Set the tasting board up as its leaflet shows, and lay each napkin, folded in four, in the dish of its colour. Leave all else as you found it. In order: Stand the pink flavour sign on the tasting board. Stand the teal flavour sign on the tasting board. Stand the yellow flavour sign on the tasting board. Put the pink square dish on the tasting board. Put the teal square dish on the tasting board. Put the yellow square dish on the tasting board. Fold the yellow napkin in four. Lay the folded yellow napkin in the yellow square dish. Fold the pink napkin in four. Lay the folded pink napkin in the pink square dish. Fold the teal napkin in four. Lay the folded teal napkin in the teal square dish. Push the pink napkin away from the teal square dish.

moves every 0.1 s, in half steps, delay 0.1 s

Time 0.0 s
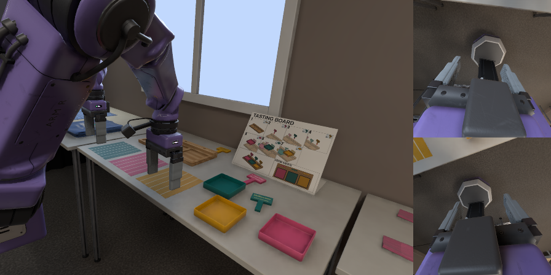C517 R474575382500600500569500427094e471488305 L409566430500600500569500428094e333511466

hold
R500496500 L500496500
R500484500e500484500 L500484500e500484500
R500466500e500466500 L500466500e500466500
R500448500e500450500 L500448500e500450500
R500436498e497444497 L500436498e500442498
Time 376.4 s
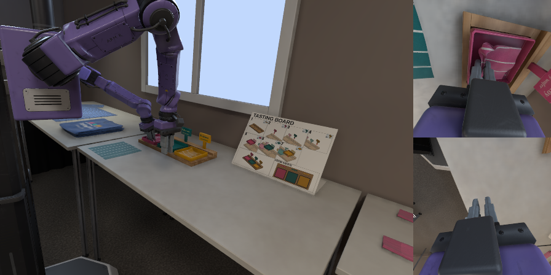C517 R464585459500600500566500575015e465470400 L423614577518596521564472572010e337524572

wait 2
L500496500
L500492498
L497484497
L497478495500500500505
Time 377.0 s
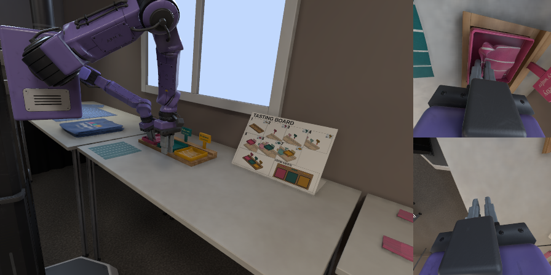C517 R464585458500600500566500575015e465470400 L423614577518596521564472572010e337524572

L495472495e486494501
L494470493
L492470491
L492472490498500500500
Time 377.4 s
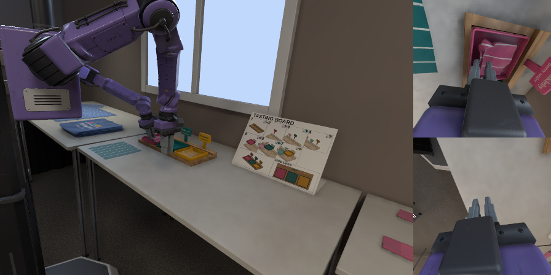C517 R464585458500600500566500575015e465470400 L422609577519596521564472572015e335523572

L492472491498500502500
L494472491498500502504
L494472489498500502500
L492474490498500502506
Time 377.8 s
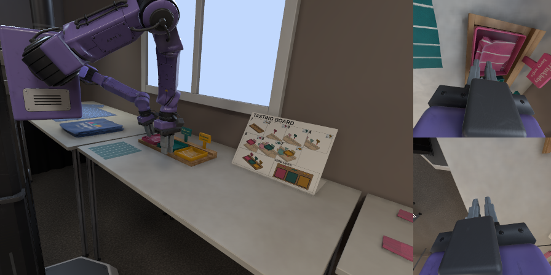C517 R464585459500600500566500575015e465470400 L421604575518596520564473572019e333521572

L490472490
L492472490498500500500
L492472490498500500500
L494474491498500502503
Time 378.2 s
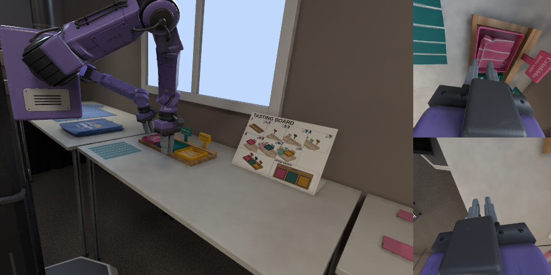C517 R464585458500600500566500575015e465470400 L419599573517597519564474572021e331519573

L497478495498500502500
L497484497
hold
hold
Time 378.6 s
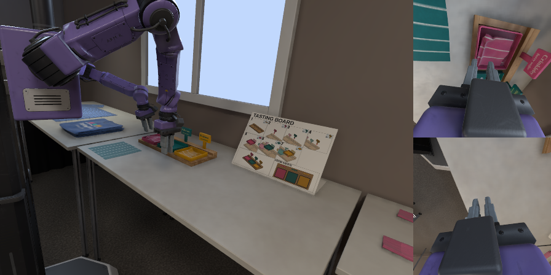C517 R464585458500600500566500575015e465470400 L418596572516597519564475572024e330517573

hold
B500500501
B500500508
B500500520
B500500536
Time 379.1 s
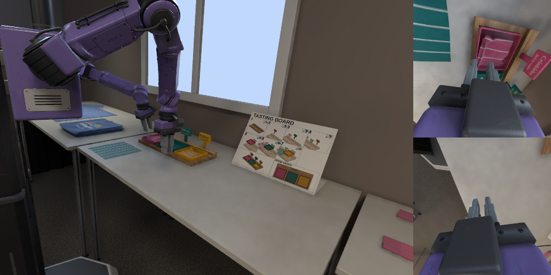C517 R464585460500600500565500576015e466470400 L417595573516597519563475573024e329517573

L497500503 B500500550
R497498505 B500500563
B500500572
L498500500 B500500578
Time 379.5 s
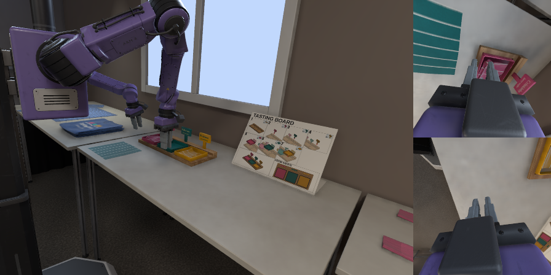C517 R460585475500600500554500584015e470470414 L397596580513597521552475582024e313517568

B500500580
R500500500 L498500498 B500500580
B500500576
B500500570
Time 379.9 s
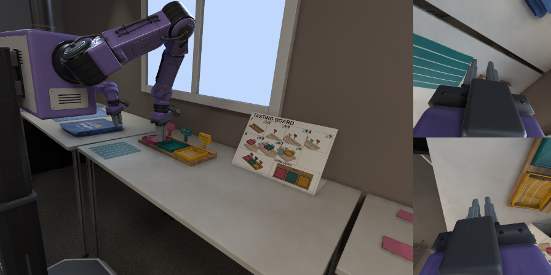C517 R449585498500600500534500594015e472470440 L365596586508597523533475591024e286517556

B500500561
R502500498 B500500549
L504498499 B500500535
B500500519
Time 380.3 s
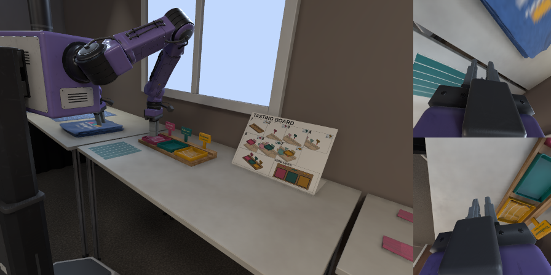C517 R439585512500600500519500598015e470470461 L341596586505597524518475595024e266517542

R503500497
L504500501
hold
hold
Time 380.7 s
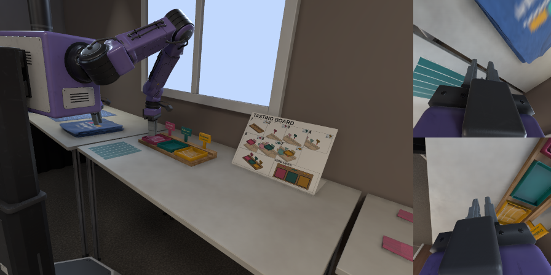C517 R437585513500600500517500599015e470470464 L338596585504597524516475596024e263517539

hold
hold
R496500501500502500504 L502500498500494500500
R490502502500502500503 L503500493498488498504
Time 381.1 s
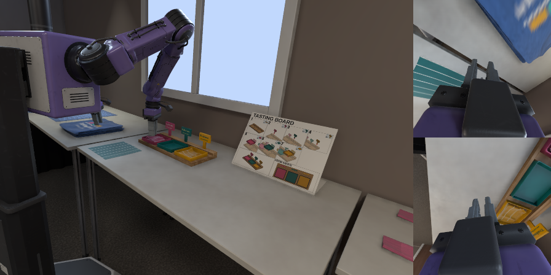C517 R437585513500600500517500599015e470470464 L338596586504597524516475596024e263517539

R483504506500506500500 L506500491495478497500
R477506509500506500500 L508500488495470497500
R472506512500510500500 L510500488493462497500
R470508513500510500503 L511500485493458495500
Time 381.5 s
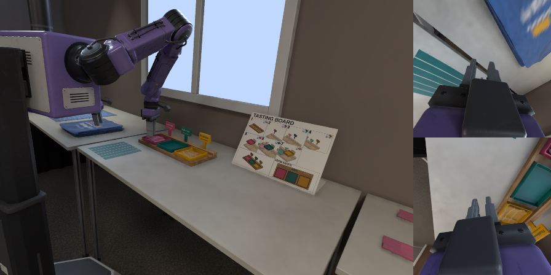C517 R435585514500600500520500598018e468470466 L340596584502597523503477597028e264517540

R468510513500510500500 L513500483493456495500
R468510511500510500500 L512502481493456495500
R468508511500510500500 L513502483493456495504
R465506509500512500503 L513502483491456496500
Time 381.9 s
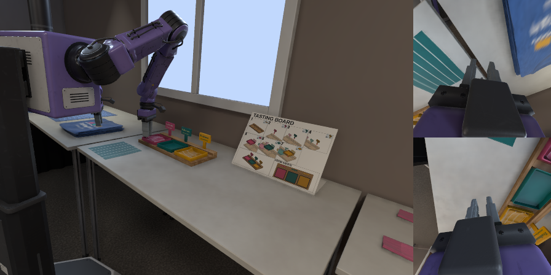C517 R429587517500600500526500597021e464470471 L342596581499598519477482596029e267518542

R466506511500512500500 L513500483491456496500
R468508513500512500500 L515500483491456496500
R470508514500510500500e480508523 L513500483493456495500
R468508515500510500503e480510523 L512500481493456495500e509514502
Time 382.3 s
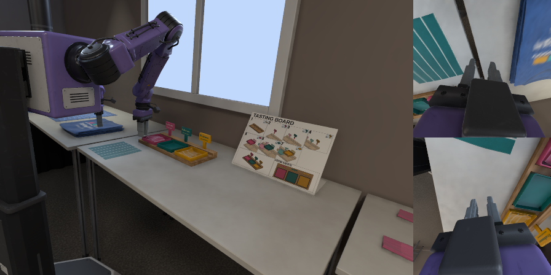C517 R424588519500600500533500595024e459470476 L344596578498599513452488587032e269519543

R466508513500510500500 L513500483493456495500
R466508513500510500500 L513502483493456495505
R466508511500512500500 L513502485493456495500
R465510509500512502503 L513502483493456495503
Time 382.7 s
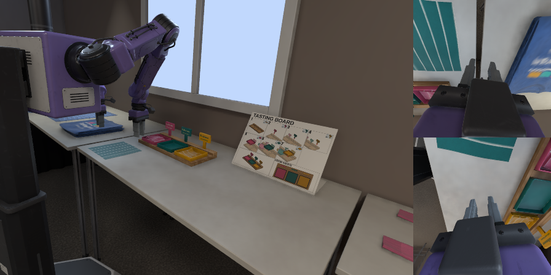C517 R418590521500600499538500592027e455472480 L346596575498600508431493572037e270521543

R468512511502512502500 L515500483491454496500
R470514511502510500500 L516502480491454496500
R472514512500510500500 L517502482493456495500
R472516512500510500504 L517506484495456497500
